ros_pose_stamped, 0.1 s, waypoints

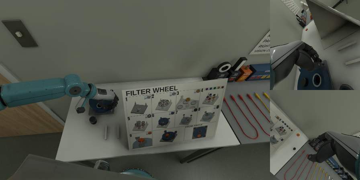R 468 -438 343, 0 0 -100, 92 39 0, 34, tips 15 22 125, 24 72 125, 6 71 125. L 416 199 70, 0 1 -100, -53 85 1, 18, tips 16 -31 124, 23 -64 125, 6 -64 124. Base. Head 10 52. Camera 122 13 619, 60 11 -79, 18 -98 0
right_pose: {position: {x: 0.4676, y: -0.4383, z: 0.3431}, orientation: {x: -0.554, y: -0.833, z: -0.002, w: 0.000}}
right_gripper: {position: 0.0345}
right_thumb: {thumb_x: 0.0152, thumb_y: 0.0220, thumb_z: 0.1246}
right_index: {index_x: 0.0242, index_y: 0.0717, index_z: 0.1255}
right_middle: {middle_x: 0.0061, middle_y: 0.0712, middle_z: 0.1252}
left_pose: {position: {x: 0.4158, y: 0.1995, z: 0.0695}, orientation: {x: -0.277, y: 0.961, z: 0.003, w: 0.000}}
left_gripper: {position: 0.0178}
left_thumb: {thumb_x: 0.0161, thumb_y: -0.0311, thumb_z: 0.1236}
left_index: {index_x: 0.0232, index_y: -0.0637, index_z: 0.1245}
left_middle: {middle_x: 0.0062, middle_y: -0.0641, middle_z: 0.1243}
base: {forward: 0.0000, left: 0.0000, turn_left: 0.000}
head: {pan: 0.181, tilt: 0.909}

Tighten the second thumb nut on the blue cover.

right_pose: {position: {x: 0.4674, y: -0.4379, z: 0.3429}, orientation: {x: -0.555, y: -0.832, z: -0.003, w: 0.001}}
right_thumb: {thumb_x: 0.0154, thumb_y: 0.0221, thumb_z: 0.1243}
right_index: {index_x: 0.0238, index_y: 0.0716, index_z: 0.1252}
right_middle: {middle_x: 0.0062, middle_y: 0.0710, middle_z: 0.1252}
left_pose: {position: {x: 0.4172, y: 0.1986, z: 0.0700}, orientation: {x: -0.029, y: 1.000, z: 0.003, w: 0.001}}
left_gripper: {position: 0.0031}
left_thumb: {thumb_x: 0.0150, thumb_y: -0.0397, thumb_z: 0.1216}
left_index: {index_x: 0.0227, index_y: -0.0601, index_z: 0.1236}
left_middle: {middle_x: 0.0062, middle_y: -0.0595, middle_z: 0.1227}
base: {forward: 0.0001, left: -0.0001, turn_left: 0.000}
head: {pan: 0.175, tilt: 0.910}
